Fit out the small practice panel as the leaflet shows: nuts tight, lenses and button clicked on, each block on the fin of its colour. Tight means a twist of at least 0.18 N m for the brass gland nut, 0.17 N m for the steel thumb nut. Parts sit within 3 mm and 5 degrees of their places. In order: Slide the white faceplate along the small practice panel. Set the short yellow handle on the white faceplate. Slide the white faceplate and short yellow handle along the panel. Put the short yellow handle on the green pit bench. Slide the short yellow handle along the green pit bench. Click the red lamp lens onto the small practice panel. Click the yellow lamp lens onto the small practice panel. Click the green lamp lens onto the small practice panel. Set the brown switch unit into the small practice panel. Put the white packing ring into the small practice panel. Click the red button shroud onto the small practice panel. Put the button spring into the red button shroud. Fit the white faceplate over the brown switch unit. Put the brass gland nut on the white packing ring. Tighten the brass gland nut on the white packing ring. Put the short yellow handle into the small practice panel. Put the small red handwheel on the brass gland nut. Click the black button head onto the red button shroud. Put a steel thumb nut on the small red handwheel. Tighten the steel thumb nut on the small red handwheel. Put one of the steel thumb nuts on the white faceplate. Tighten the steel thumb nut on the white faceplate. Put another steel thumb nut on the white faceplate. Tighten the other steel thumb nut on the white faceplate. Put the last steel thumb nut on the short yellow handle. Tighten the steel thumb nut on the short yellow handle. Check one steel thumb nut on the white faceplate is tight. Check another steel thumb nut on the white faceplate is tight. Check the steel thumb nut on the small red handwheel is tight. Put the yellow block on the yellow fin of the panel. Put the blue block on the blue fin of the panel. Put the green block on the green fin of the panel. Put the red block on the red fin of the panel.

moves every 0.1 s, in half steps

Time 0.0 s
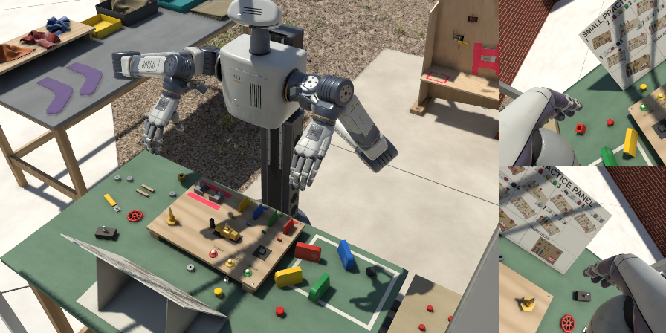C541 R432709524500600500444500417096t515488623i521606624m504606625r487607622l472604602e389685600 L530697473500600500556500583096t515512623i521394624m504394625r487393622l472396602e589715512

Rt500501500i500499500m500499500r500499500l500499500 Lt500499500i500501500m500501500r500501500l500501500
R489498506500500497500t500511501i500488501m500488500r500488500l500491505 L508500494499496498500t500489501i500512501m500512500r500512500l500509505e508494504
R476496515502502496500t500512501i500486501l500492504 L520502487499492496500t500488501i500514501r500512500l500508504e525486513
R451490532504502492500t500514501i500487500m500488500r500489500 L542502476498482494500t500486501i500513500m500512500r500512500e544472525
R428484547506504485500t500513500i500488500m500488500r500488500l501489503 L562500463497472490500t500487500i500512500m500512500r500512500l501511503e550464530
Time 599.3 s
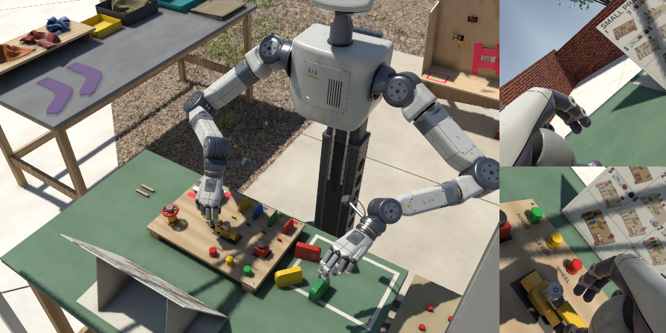C541 R466765496499600500484500401034t515522625i524571625m507572625r490540566l479539560e447729598 L546750429463587467564550558041t515481624i524425626m507426625r490460566l478461560e658720486

R541504479499438498500
R532508483499450498500
R520514490502470499500
R509514496
R503512500500498500500
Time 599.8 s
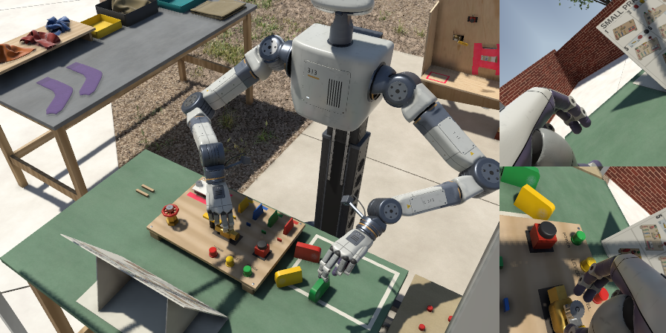C541 R473767492500600500520500402034t515522625i524571625m507572625r490540566l479539560e447727594 L546750429463587467564550558041t515481624i524425626m507426625r490460566l478461560e658720486

hold
hold
hold
Rt500506500i500496500m500495500
hold
Rt500505500i500496500m500495500
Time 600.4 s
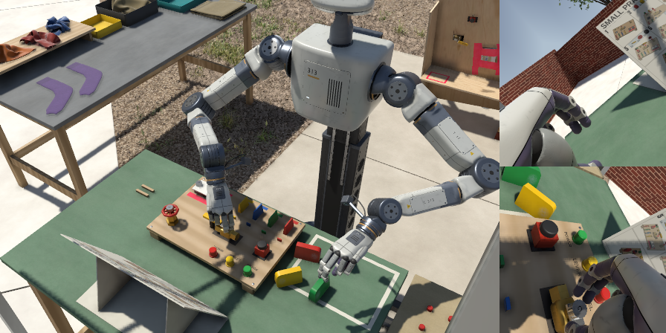C541 R473767492500600500520500402027t515526625i524568625m507568625r490540566l479539560e447727594 L546750429463587467564550558041t515481624i524425626m507426625r490460566l478461560e658720486

Rt500505500i500496500m500495500
Rt500505500i500496500m500495500
Ri500496500m500495500
Rt500505500i500496500m499500500
Rt500500499i500495500
Rt500506498i499498499m500496498
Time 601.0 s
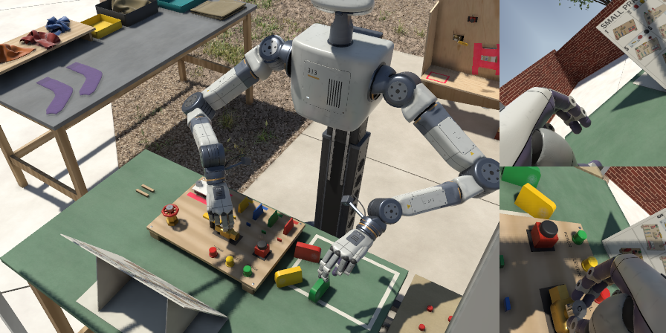C541 R473767492500600500520500402017t515531625i525563626m506564626r490540566l479539560e447727594 L546750429463587467564550558041t515481624i524425626m507426625r490460566l478461560e658720486

Rt501515495i498494498m500491497r500500497l500501498
R500500500500506500500t501519494i498492497m500490496l501500497
R500500500500540500500r500500497l501500497
R500500500500578500500r500500497l501500497
R499500498500604500500t502517494r500500497
